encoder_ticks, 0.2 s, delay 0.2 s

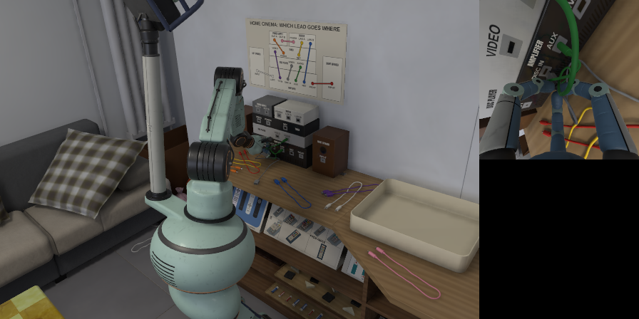R joints -36 54 95 -127 37 -28, 591 326 62, 79 4 -61, -61 -1 -79, 6, tips 0 -17 140, 8 1 135, -7 0 135. Torso joints 277. Base. Camera -716 -866 923, 61 65 -45, 70 -71 -7
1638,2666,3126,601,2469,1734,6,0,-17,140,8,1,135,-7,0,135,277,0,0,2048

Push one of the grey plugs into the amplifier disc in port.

1642,2670,3131,555,2483,1774,0,0,-17,140,-2,-1,129,3,-1,129,277,0,0,2048
